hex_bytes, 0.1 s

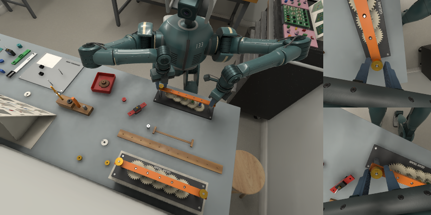R 35 681 527, 0 100 0, 96 0 29, 32. L 302 680 434, 0 100 0, 72 0 70, 32. Base. Camera 785, 5 86 50, 100 -5 0

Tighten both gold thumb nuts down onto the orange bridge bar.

7FF7F97FC7FF7FF51EB4B8008008008037F9525B67800800800
